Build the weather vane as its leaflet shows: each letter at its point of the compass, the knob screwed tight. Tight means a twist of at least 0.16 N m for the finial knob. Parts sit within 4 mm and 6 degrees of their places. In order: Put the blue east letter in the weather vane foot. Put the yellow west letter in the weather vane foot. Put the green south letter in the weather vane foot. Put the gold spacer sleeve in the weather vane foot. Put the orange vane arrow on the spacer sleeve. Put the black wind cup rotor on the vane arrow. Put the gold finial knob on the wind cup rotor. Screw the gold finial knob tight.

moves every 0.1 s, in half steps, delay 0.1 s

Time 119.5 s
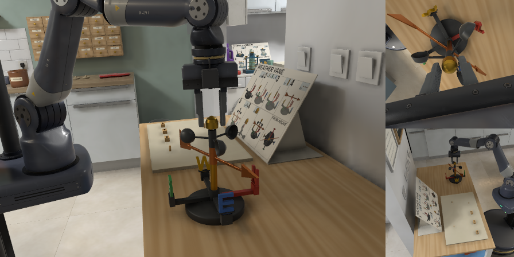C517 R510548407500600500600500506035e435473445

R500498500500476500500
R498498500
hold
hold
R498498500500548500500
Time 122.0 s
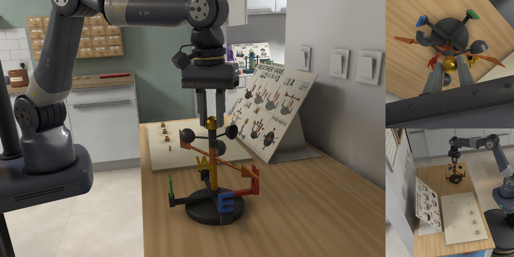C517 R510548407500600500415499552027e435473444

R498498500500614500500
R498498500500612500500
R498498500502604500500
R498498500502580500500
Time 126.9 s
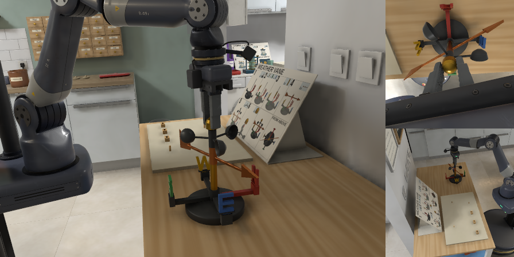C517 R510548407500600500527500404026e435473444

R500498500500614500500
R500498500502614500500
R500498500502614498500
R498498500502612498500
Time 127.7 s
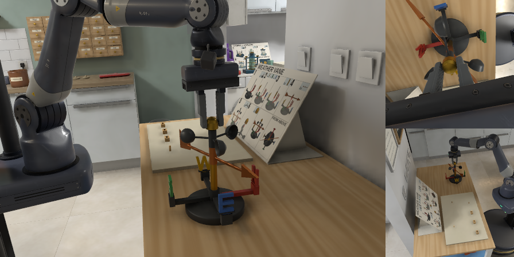C517 R510548407500600500401500489026e435473444

R500498502500614500500
R500500500500612500500
R500498500502614498500
R500498500502616498500
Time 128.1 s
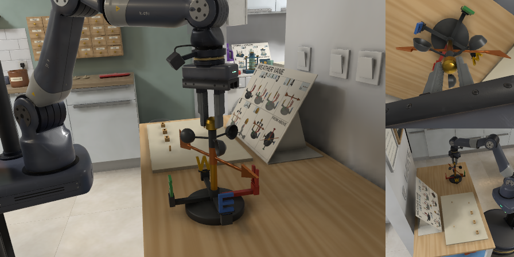C517 R510548407499600500426500567026e436473444

R500498500500614500500
R500498500500608500500
R500498500502582500500
R500498500502550500514
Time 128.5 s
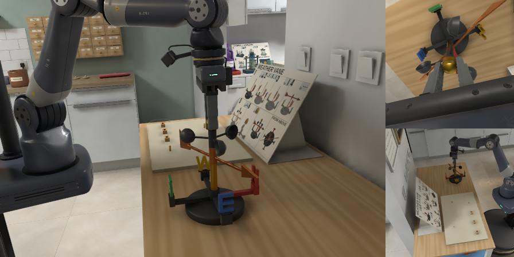C517 R510548407500600500502500600026e435473445

R500500500500524500509
hold
hold
hold
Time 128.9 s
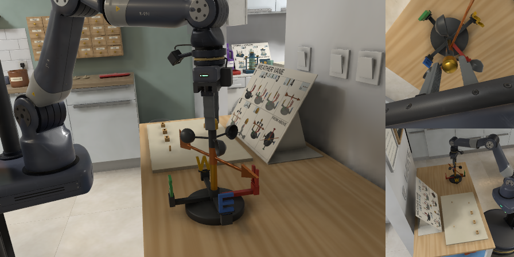C517 R510548407500600500526500597035e435473444

hold
R498498502500452500500
R498498502500406500500
R498498500498390500500
R498498500498390498500
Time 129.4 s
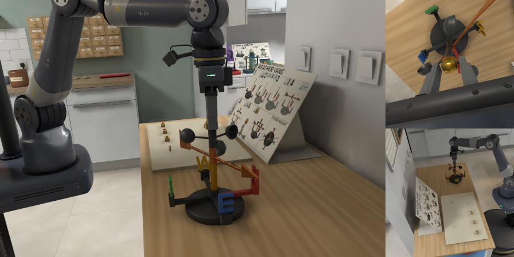C517 R510548407500600500491500600035e435473444

R498498502500392498500
R498498500500392500500
R500500500498390500500
R500500500498390500500
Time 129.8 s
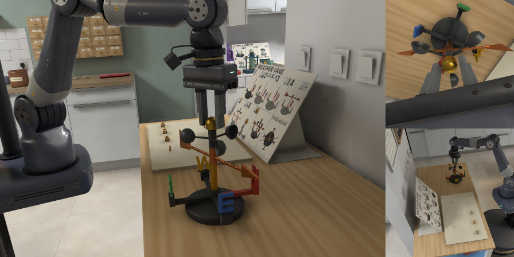C517 R510548407500600500420500560035e435473444

R498498500498388500500
R498498500498388500500
R498500500498390500500
R498500502500390500500
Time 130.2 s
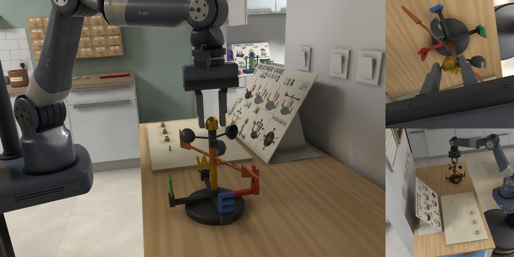C517 R510548407500600500402500481035e435473445

R498498502500388500500
R498498500498390500500
R498498500498388500500
R500498500498390500500
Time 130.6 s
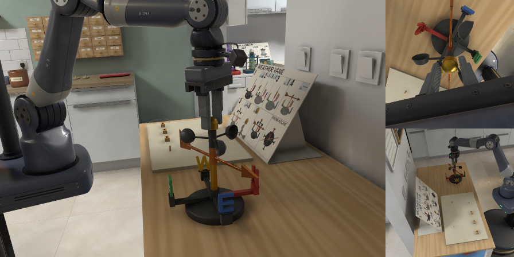C517 R510548407500600500449500414035e435473445

R500500500500390500500
R498500500500390500500
R498498500498390500500
R498498500498390500500
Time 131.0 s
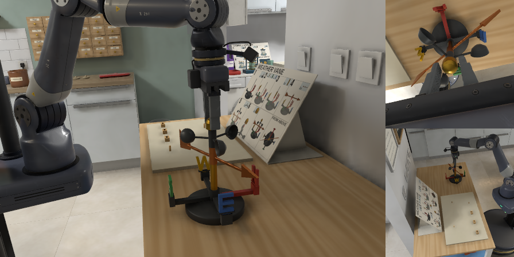C517 R510548407500600501530501405035e435473444

R498500502498388500500
R498500500498388500500
R498498500500390498500
R500498500500390500500
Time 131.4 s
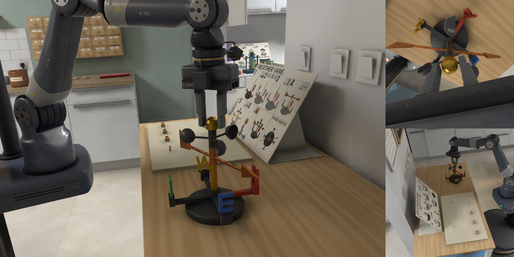C517 R510548407500600500591500459035e435473445

R498498500498390500500
R498500502498398500465
R498498502500436500500
hold
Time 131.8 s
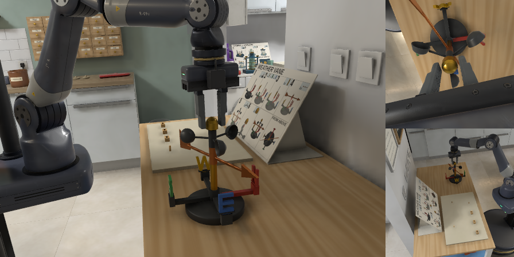C517 R510548407500600500592500538030e435473445

R500498500500498498500
hold
hold
hold
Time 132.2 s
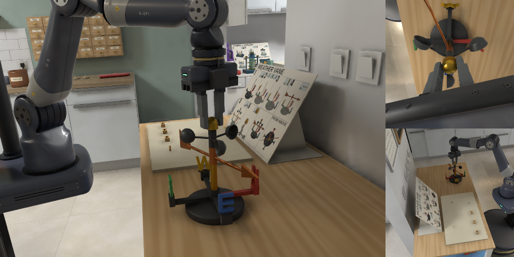C517 R510548407500600500589500547026e435473444

hold
R500498500500550500500
R500498500500598500500
R500498500502616500500
R500498500502616500500
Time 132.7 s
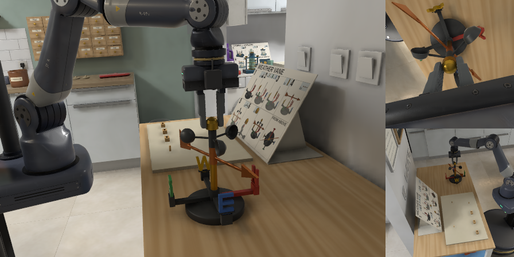C517 R510548407500600500600500501026e435473445

R500498500500616500500
R500498500500616500500
R500498500502618500500
R500498500502618500500
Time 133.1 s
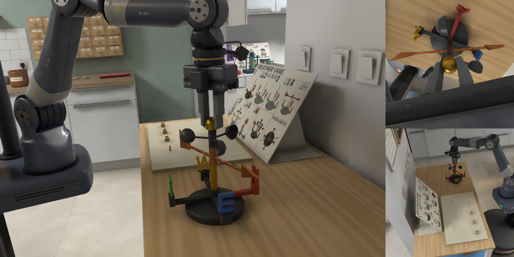C517 R510548407500600500565500424026e435473445

R498498500502620500500
R498498500502616500500
R498498500502618500500
R500498500502616500500
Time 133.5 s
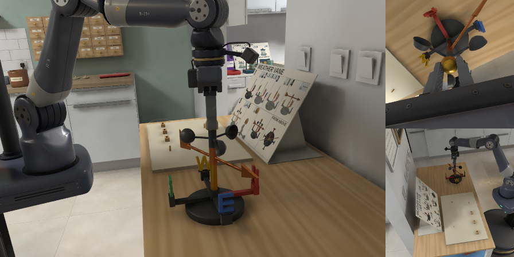C517 R510548407500600500482500402026e435473445

R500498502502618498500
R500498502502618498500
R500498502502616498500
R500498500502618498500
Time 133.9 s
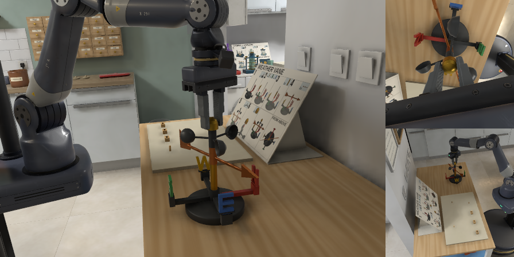C517 R510548407500600500412499452026e436473445

R500498500502616498500
R500498500502618498500
R500498502502618500500
R500498502502614500500
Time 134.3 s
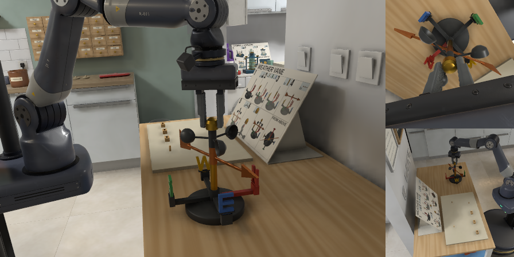C517 R510548407500600500408500539026e435473444

R500498502500614500500
R500498500500616500500
R500498500502618498500
R500498500502612498500
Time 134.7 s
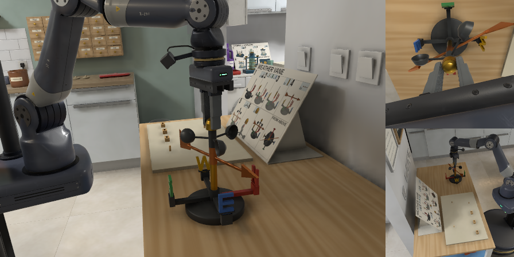C517 R510548407500600500470500595026e436473444

R500498500502584500500
R500498500500550500514
R500498500500524500509
hold
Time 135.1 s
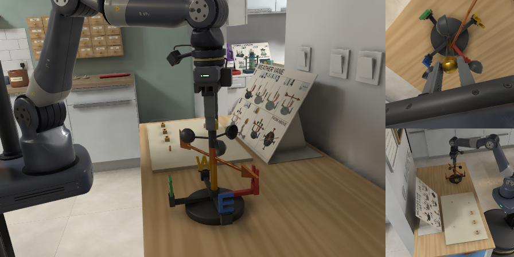C517 R510548407500600500524500597033e435473445

hold
hold
R498500502
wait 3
R498498500500450500500
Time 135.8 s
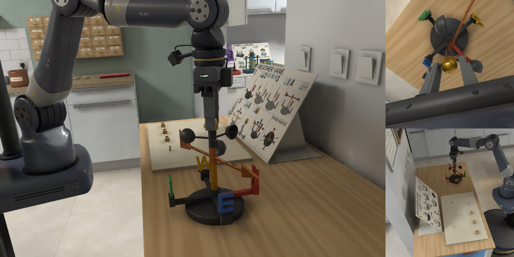C517 R510549407500600500525500597035e436473444

R498498500500402500500
R498500500498388498500
R498500502498382498500
R498498502498384500500
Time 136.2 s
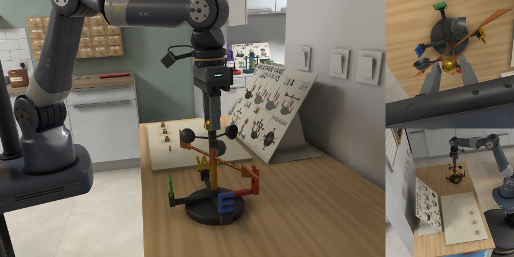C517 R510549407500600500468500595035e435473445

R500498500498384500500
R500498500500384500500
R498498500500384500500
R498500500498382500500
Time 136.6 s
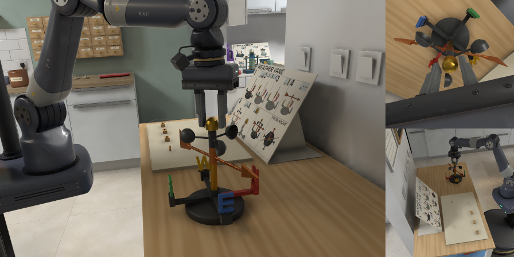C517 R510548407500600500406500535035e435473445

R498500500498384500500
R498498500498384500500
R498498500498382500500
R498498502498384500500
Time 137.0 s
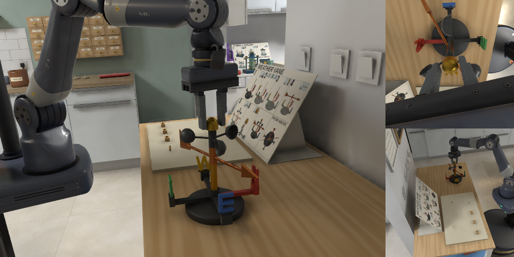C517 R510549407500600500414500449035e435473445

R498500502500386500500
R498500500500384500500
R500498500498382500500
R500498500498386500500
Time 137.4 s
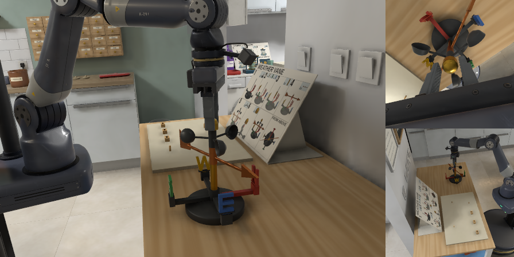C517 R510549407500600501486501401035e435473444

R498500500498386500500
R498500500498384500500
R498498502498382500500
R498498502500384500500
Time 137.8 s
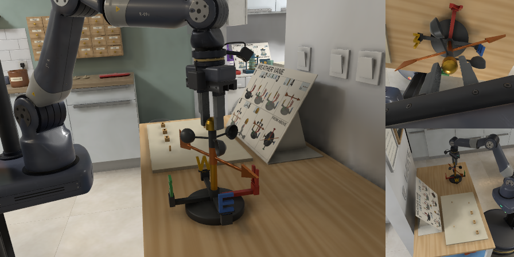C517 R510549407500600500567500426035e435473445

R498498500500392500465
R498500500498430500500
R498500500
hold
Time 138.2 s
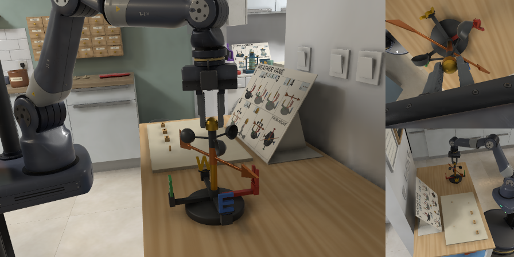C517 R510548407500600500599500490026e435473445

hold
hold
R500500500502546498500
R500500500502592498500
R500500500502606500500
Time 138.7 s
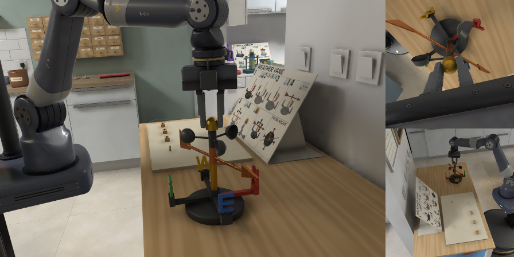C517 R510548407500600500597500477026e435473445

R500500500502606500500
R498500500502610500500
R498500500502610500500
R498500502502608500500
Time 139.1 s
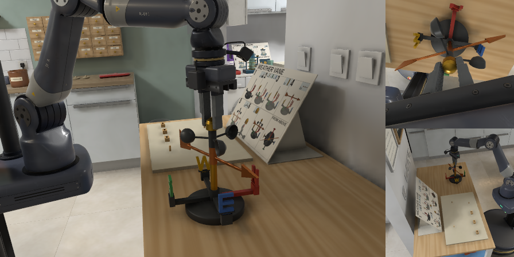C517 R510549407500600500550500413026e435473445

R498500502502606500500
R498500502502608500500
R498500502502608500500
R498500502504610498500
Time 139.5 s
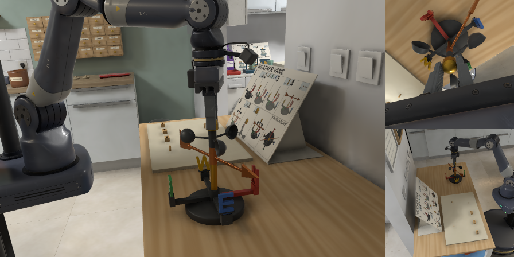C517 R510549407500600499472499404026e435473445

R498500502504610498500
R498500502504606498500
R498500502502608498500
R500500502502608498500
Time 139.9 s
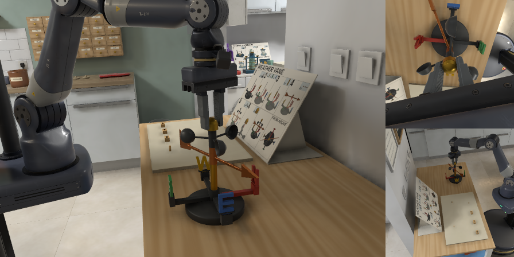C517 R510549407500600499410499457026e435473445

R500500502502610498500
R500500502502608498500
R500500502502606498500
R500500502502608498500
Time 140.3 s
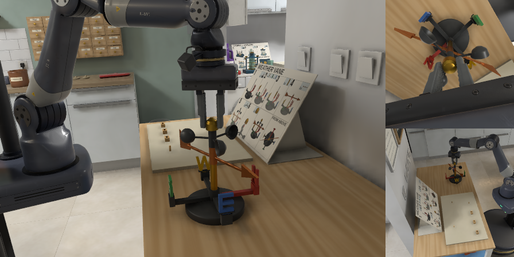C517 R510549407499600499407500536026e436473445

R500500502502606498500
R500498502502578498500
R500498502502550498500
R500498502500526500500
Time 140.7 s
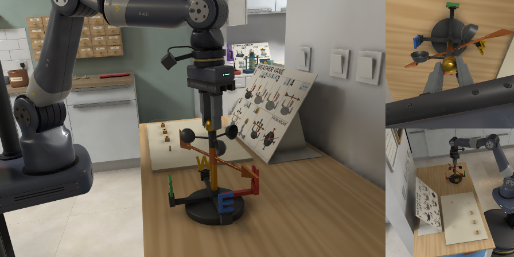C517 R510549407500600500453500588026e435473445

R500498502500510500500
hold
hold
R498498500500502500515
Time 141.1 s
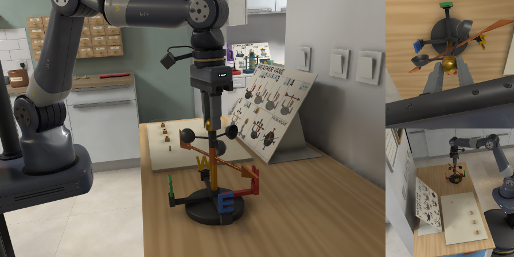C517 R510549407500600500463500593026e436473445

R498498500500502500514
hold
hold
R498488502500500498510
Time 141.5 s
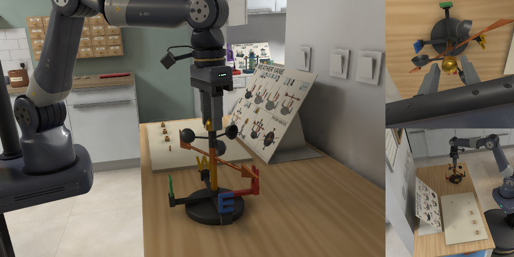C517 R510549407500600500464500593040e436473444

R498468502
R488448505500500500500
R471436513
R451440524
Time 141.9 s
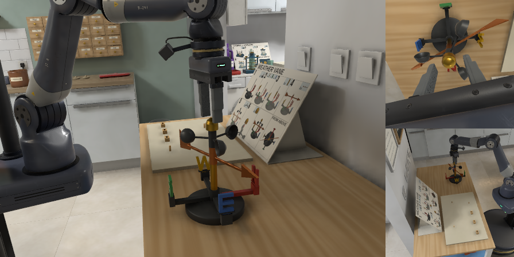C517 R509543408500600500464500593050e434471445

R433458533
R432470535
R441478529
R457484520
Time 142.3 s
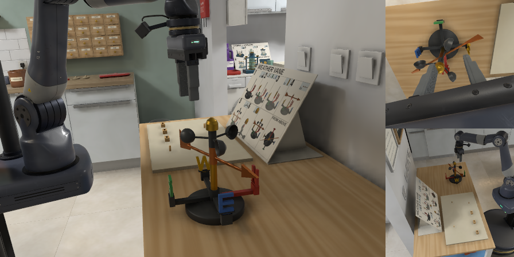C517 R497532414501600500464500593050e421463452

R471490513
R484494509
hold
hold
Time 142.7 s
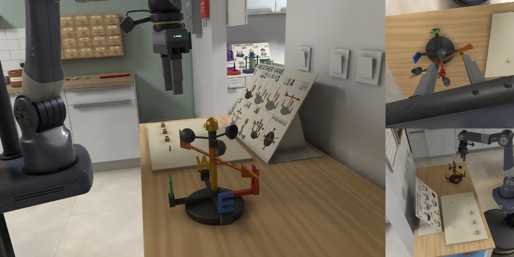C517 R490530417500600500464500593050e414460455

hold
hold
hold
hold
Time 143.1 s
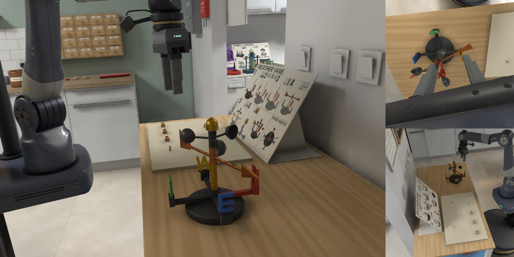C517 R490530417500600500464500593050e414461455

hold
hold
hold
hold
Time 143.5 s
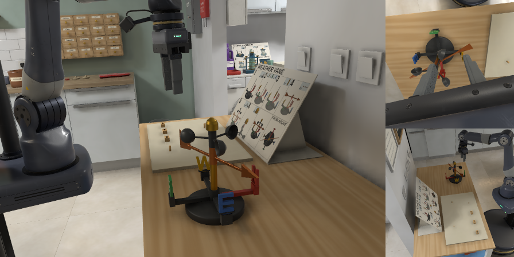C517 R490530417500600500464500593050e414461455

done
